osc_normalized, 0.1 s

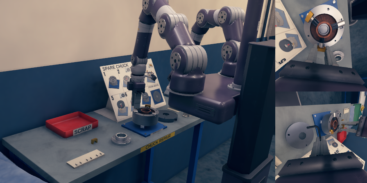R 389 -162 144, -2 71 -71, -1 71 71, 5. L 407 63 124, 0 0 -100, -88 48 0, 27. Base. Camera -486 1050 616, 64 -71 -30, -73 -68 7

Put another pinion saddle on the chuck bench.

[0.000, 0.000, 0.000, 0.000, 0.000, 0.000, 1.00, -0.003, 0.043, 0.013, 0.001, 0.001, -0.035, 0.54, 0.000, 0.000, 0.000]
